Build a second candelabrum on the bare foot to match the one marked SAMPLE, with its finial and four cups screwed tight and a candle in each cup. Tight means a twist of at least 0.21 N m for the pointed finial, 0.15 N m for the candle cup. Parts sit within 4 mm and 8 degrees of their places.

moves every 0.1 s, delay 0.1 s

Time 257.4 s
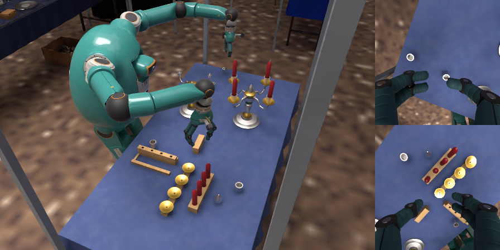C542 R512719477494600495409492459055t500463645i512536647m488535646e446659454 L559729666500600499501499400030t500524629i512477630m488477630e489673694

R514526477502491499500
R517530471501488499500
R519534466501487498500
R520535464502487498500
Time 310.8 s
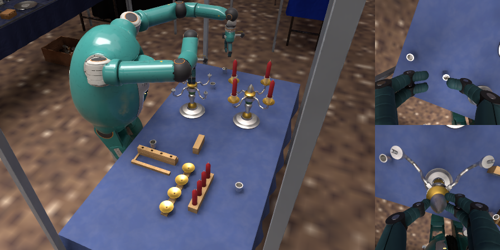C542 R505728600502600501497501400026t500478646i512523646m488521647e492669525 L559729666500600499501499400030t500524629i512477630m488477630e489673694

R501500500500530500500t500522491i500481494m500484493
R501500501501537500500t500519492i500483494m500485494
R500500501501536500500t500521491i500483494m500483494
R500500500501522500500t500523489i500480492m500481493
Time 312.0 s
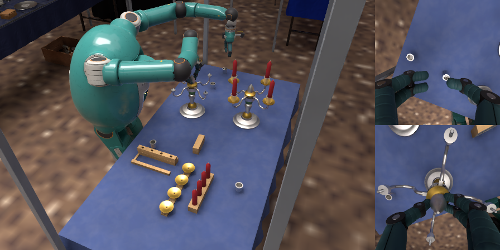C542 R505728600502600501429502429021t500481645i512519646m488518646e492669525 L559729666500600499501499400030t500524629i512477630m488477630e489673694

hold
hold
R501500500501514500500
R501500500501526500500
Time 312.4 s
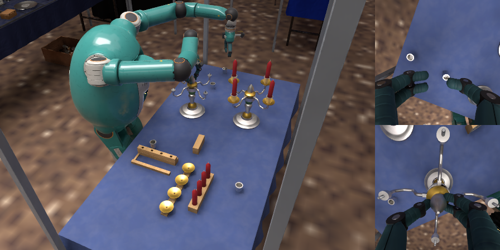C542 R505728600502600501425502434021t500481645i512519646m488518646e492669526 L559729666500600499501499400030t500524629i512477630m488477630e489673694

R501500500501520500500
hold
hold
R501500500500515500500
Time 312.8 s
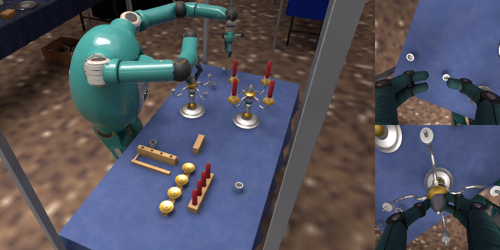C542 R505728600502600501412502453021t500481645i512519646m488518646e492669525 L559729666500600499501499400030t500524629i512477630m488477630e489673694

R501500500501527500500
R501500500501520500500
R500500501501508500500
hold
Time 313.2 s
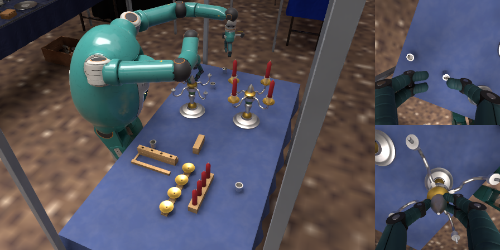C542 R506728599502600501403502475021t500481644i512518646m488520646e492669525 L559729666500600500501500400030t500524629i512477630m488477630e489673694

Ri500477490m500476490
R500500502500502500500
R500500502500507500500
R500500502501512500500
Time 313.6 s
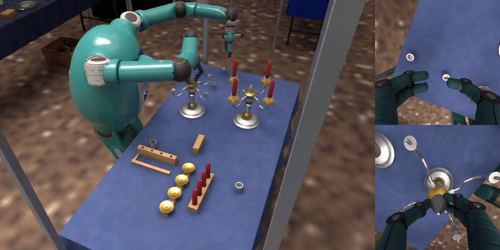C542 R506728599502600501403502478021t500481644i512518646m488520646e492669525 L559729666500600500501500400030t500524629i512477630m488477630e489673694

R500500502501510500500
hold
hold
R500500503500508500500
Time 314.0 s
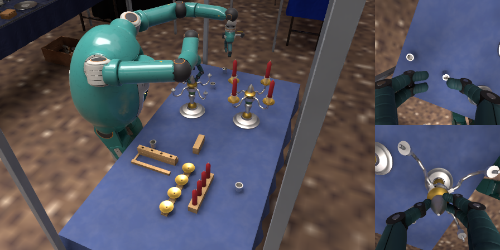C542 R506728599502600501401502489021t500481644i512517646m488521646e492669525 L559729666500600500501500400030t500524629i512477630m488477630e489673694

R500500503501513500500
R500500504501510500500i500479490m500473489
hold
hold
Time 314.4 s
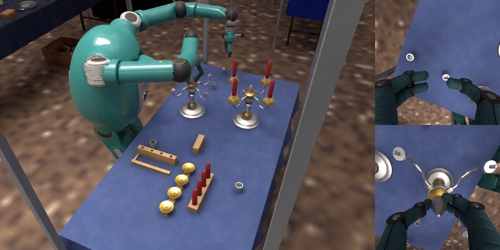C542 R506728598502600501400502500020t500482644i512516646m488522646e492669525 L559729666500600500501500400030t500524629i512477630m488477630e489673694

R500500505t500521490i500485493m500478492
Rt500507497i500495498m500492498
Rt500499500i500501500m500501500
Rt500498500i500502500m500502500
Rt500497500i500503500m500503500
Rt500496500i500502500m500503500
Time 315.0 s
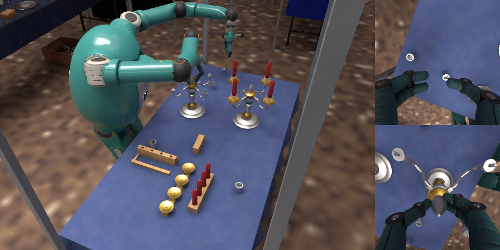C542 R506728599502600501400502502025t500480644i512519646m488524647e492668525 L559729666500600500501500400030t500524629i512477630m488477630e489673694

Rt500489501i500510500m500507500
Ri500511500
Rt500493501i500512500m500504500
Ri500504500
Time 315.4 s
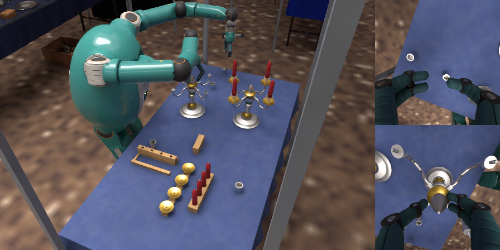C542 R506728600502600501400502502041t500471645i512528646m488529647e493669525 L559729666500600499501499400030t500524629i512477630m488477630e489673694

hold
Ri500498500
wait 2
Rt500497501i500501501m500502501
Rt500487504i500512503m500513503
Rt500472504i500523503m500527503
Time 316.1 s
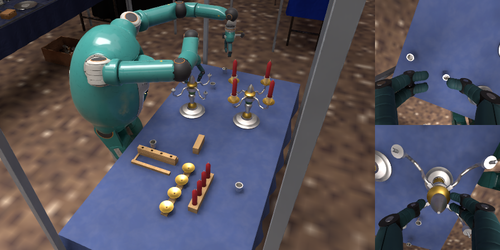C542 R506728600502600501400502501048t500467646i512532647m488532647e492669525 L559729666500600499501499400030t500524629i512477630m488477630e489673694

Rt500466501i500535500m500537500
Rt500471497i500532497m500528498
Rm500519496
Rt500490497
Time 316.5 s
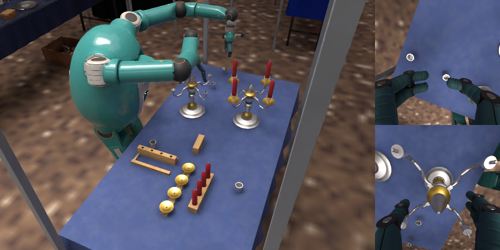C542 R506728600502600501400502501119t500432648i512568648m488567649e492669525 L559729666500600499501499400030t500524629i512477630m488477630e489673694

hold
hold
R500497499
R500492499m500501500
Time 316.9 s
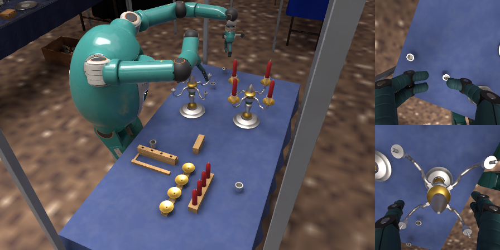C542 R506728600502600501400502501126t500425646i512573647m488573647e492669525 L559729666500600499501499400030t500524629i512477630m488477630e489673694

R501485500
R501481499
R500480494
R499483488t500504500i500496500m500496500
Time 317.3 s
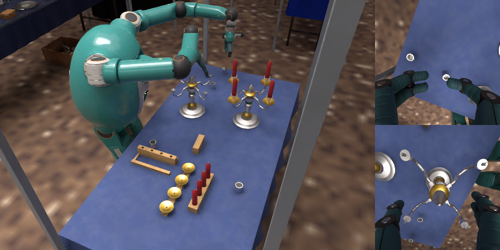C542 R506721599502600501400502501126t500425646i512573647m488574647e492665525 L559729666500600499501499400030t500524629i512477630m488477630e489673694

R501492476500501500500t500512500i500488500m500488500
R502502464i500488500m500488500
R504510454t500510500i500489500m500489500
R504513450t500507500i500489500m500489500
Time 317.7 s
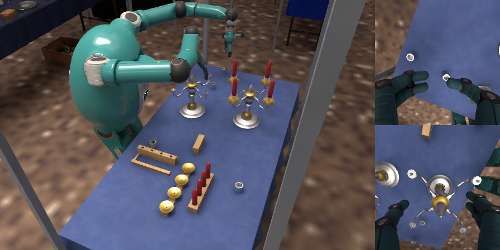C542 R507719587502600501400502502109t500436646i512562647m488562647e491663515 L559729666500600499501499400030t500524629i512477630m488477630e489673694

R503515449499501501500t500506500i500489500m500489500
R503515450t500506500i500489500m500489500
R503516451500501500500t500506499i500489498m500489499
R504516451500501500500t500507500i500489494m500489495
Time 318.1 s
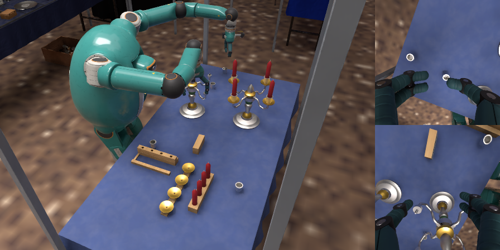C542 R508725565502600501400502503089t500443646i512549647m488550647e486667495 L559729666500600499501499400030t500524629i512477630m488477630e489673694

R504516450t500508500i500491494m500490492
R503516450499501501500t500509500i500495494
R502515450t500509496
R502514451500501500500t500509492i500499498
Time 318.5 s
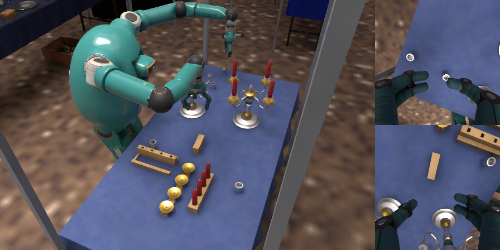C542 R510732543501600501400501505068t500453646i512538640m488538639e476670478 L559729666500600499501499400030t500524629i512477630m488477630e489673694

R502513454t500501500i500497499m500497499
R502512459500501500500t500509502i500492498m500492498
R502509471t500502497i500501500m500501500
R501506482499501500500t500507497i500498500m500498500
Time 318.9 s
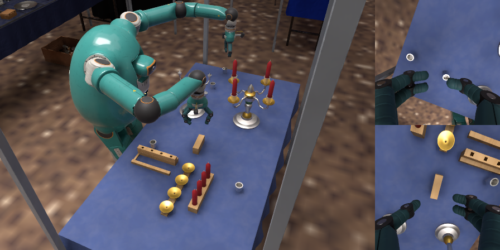C542 R511738524501600501400501506056t500461644i512534638m488534638e465672466 L559729666500600499501499400030t500524629i512477630m488477630e489673694

R500502492t500498496i500504501m500504501
Rt500498497
R500500500i500503500
hold
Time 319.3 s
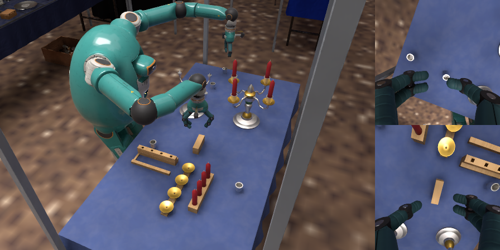C542 R511739521501600500400501507058t500462639i512537639m488537639e463672463 L559729666500600499501499400030t500524629i512477630m488477630e489673694

B500501499
B500505490
B502512474
B503520457
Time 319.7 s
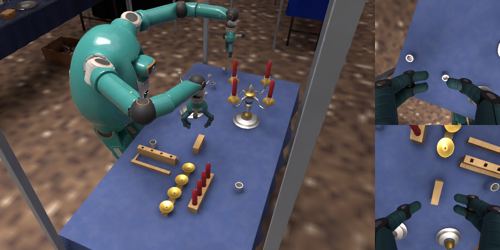C542 R510739520501600500400501509060t500461638i512538639m488537639e462672464 L561728664500600500499500400030t500524629i512477630m488477630e490673694

B504526445
B505529440
B505528440
B504524448
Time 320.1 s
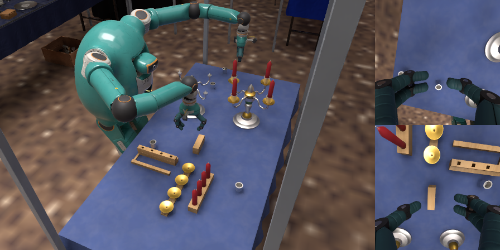C542 R501739516501600500403501525060t500461638i512538639m488537639e445672468 L575729650500600499482499402030t500524629i512477630m488477630e509673690

B503517462
B502509480
hold
hold
